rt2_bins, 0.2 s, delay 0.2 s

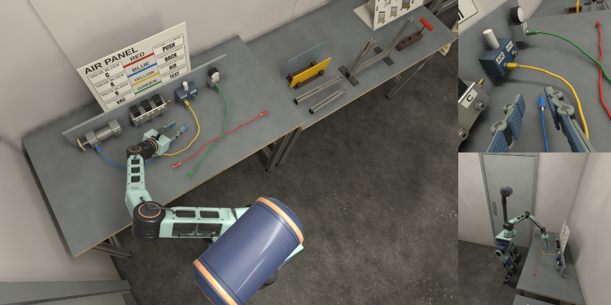R 592 52 89, 38 -75 -55, -89 -46 1, 37. Base. Camera -42 223 1376, 30 -23 -93, -52 -85 4

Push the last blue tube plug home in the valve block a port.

0 128 127 126 128 128 126 187 128 128 128
